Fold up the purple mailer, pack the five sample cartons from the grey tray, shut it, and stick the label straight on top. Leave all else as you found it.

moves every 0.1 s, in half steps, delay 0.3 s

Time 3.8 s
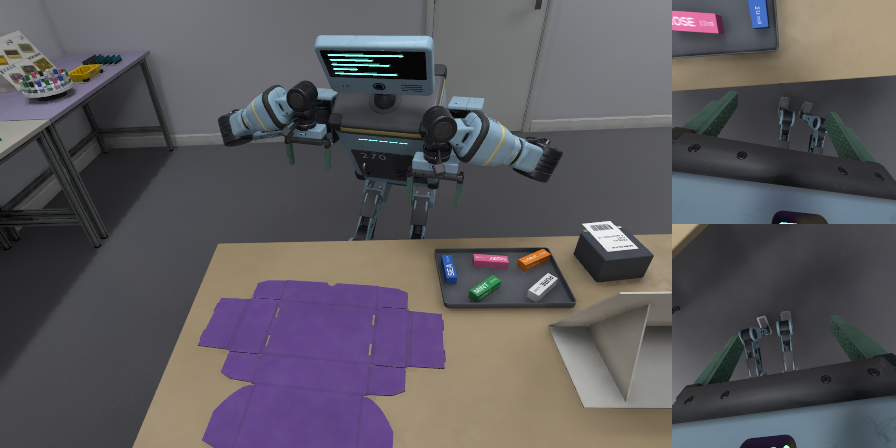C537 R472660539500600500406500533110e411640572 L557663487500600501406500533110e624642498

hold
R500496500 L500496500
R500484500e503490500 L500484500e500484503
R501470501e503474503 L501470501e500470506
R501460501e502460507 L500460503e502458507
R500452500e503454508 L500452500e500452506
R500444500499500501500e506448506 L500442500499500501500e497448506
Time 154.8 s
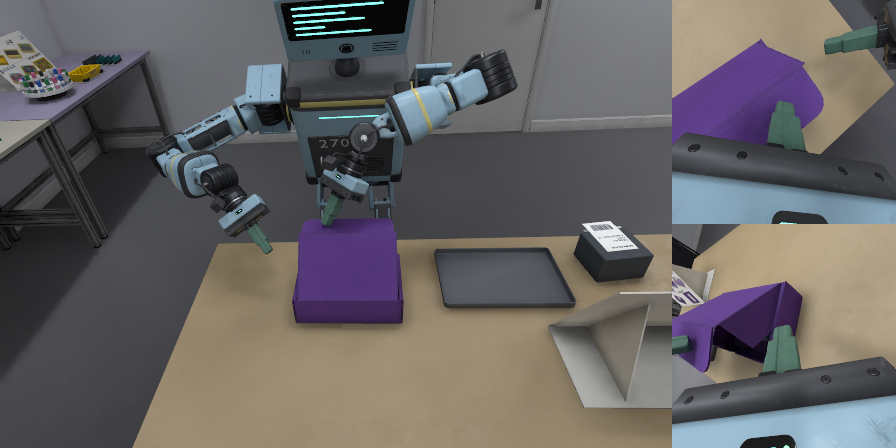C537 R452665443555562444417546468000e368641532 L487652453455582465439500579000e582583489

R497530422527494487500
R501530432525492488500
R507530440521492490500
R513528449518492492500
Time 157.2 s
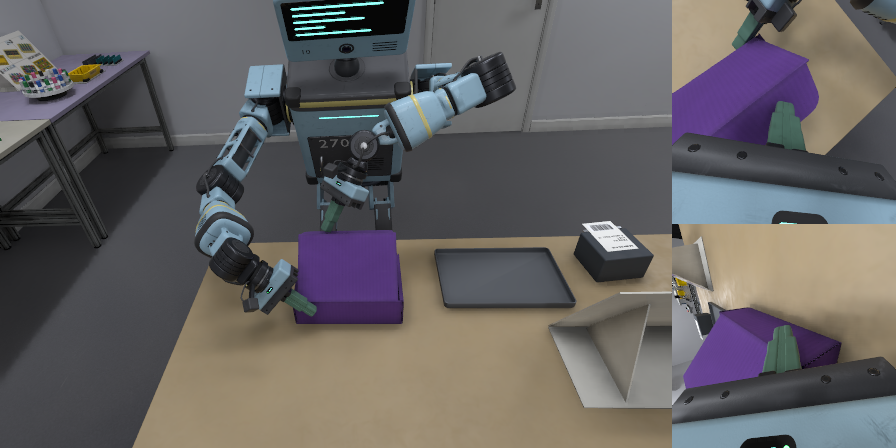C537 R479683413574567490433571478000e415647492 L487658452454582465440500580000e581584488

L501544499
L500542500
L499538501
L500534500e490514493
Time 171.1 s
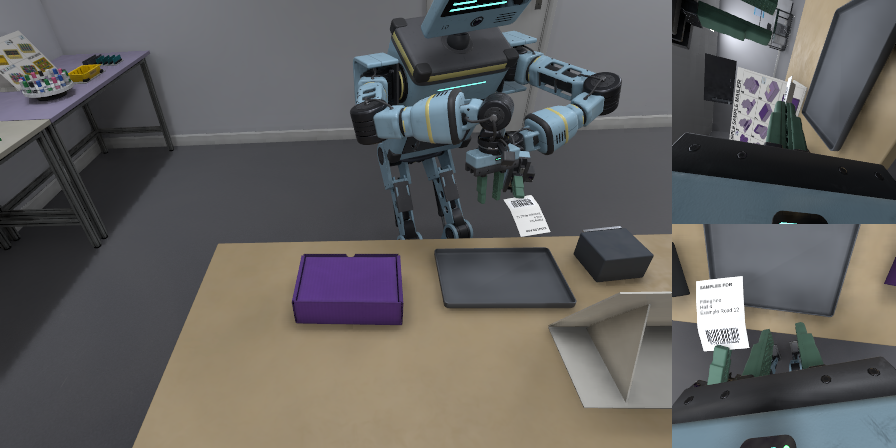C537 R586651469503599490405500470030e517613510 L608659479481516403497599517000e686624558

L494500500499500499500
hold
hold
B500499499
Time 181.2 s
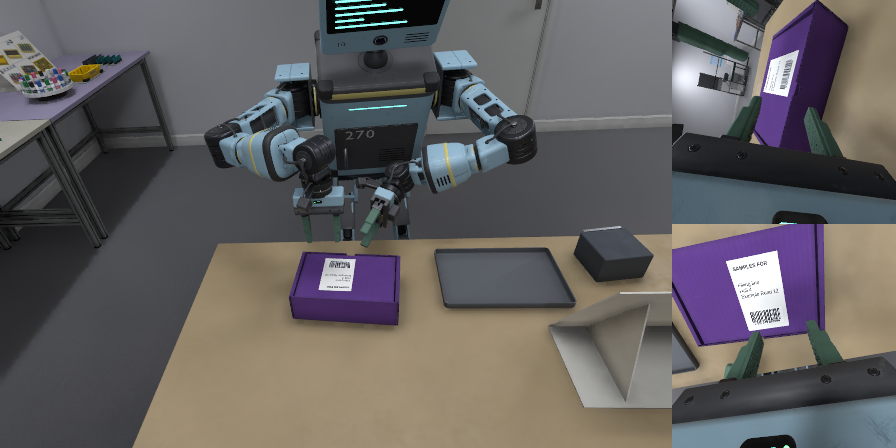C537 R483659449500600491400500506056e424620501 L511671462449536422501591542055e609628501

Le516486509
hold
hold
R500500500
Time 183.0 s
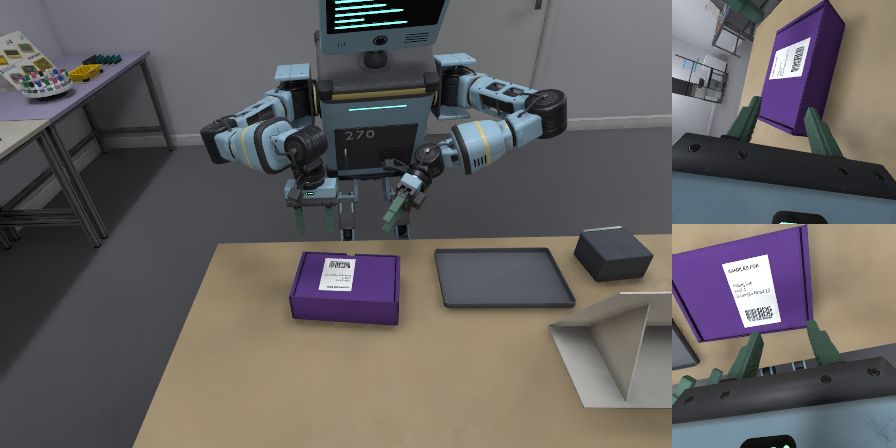C537 R481655449500600492400500506056e422617502 L523663462441544432502585553055e627614508

done
